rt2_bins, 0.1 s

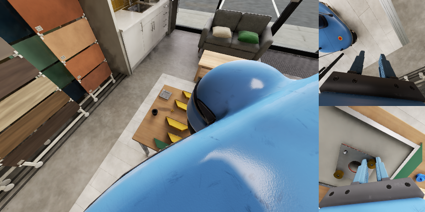R 20 -788 83, 0 0 -100, -52 -85 0, 24. L 90 532 31, 0 0 -100, 38 93 0, 40. Base. Camera 82 -47 854, 41 -36 -84, -66 -75 0

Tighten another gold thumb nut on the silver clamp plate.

0 128 128 128 128 128 127 147 128 128 128 128 128 128 146 128 128 128
